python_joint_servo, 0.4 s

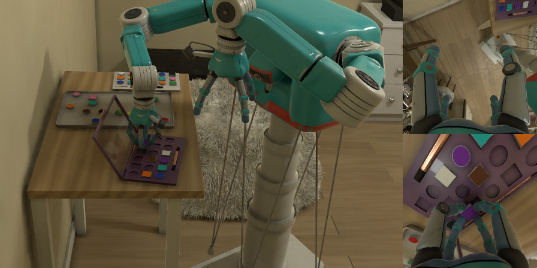R joints 65 42 -74 102 72 -82 110, 424 -151 34, 0 0 -100, 79 -61 0, 23, tips 0 -18 123, 18 0 123, 0 18 123, -18 0 123. L joints 86 59 -46 101 -76 115 -26, 432 243 359, 0 0 -100, 0 -100 0, 126, tips 0 73 123, 73 0 123, 0 -73 123, -73 0 123. Torso joints 456. Base. Camera 1069 1075 911, -49 -70 -52, -84 54 6
right.servo_j([1.127, 0.727, -1.289, 1.775, 1.263, -1.439, 1.925])
right.gripper.move(0.023)
right.move_thumb(0.000, -0.018, 0.123)
right.move_index(0.018, 0.000, 0.123)
right.move_middle(0.000, 0.018, 0.123)
right.move_ring(-0.018, 0.000, 0.123)
left.servo_j([1.496, 1.036, -0.806, 1.757, -1.334, 2.009, -0.454])
left.gripper.move(0.126)
left.move_thumb(0.000, 0.073, 0.123)
left.move_index(0.073, 0.000, 0.123)
left.move_middle(0.000, -0.073, 0.123)
left.move_ring(-0.073, 0.000, 0.123)
torso.move(0.456)
base.move(0.000, 0.000, 0.000)

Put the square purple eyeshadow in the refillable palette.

right.servo_j([1.122, 0.686, -1.295, 1.693, 1.253, -1.420, 1.893])
right.gripper.move(0.008)
right.move_thumb(0.000, -0.016, 0.122)
right.move_index(0.014, 0.000, 0.121)
right.move_middle(0.000, 0.014, 0.121)
right.move_ring(-0.014, 0.000, 0.121)
base.move(0.000, 0.000, -0.001)
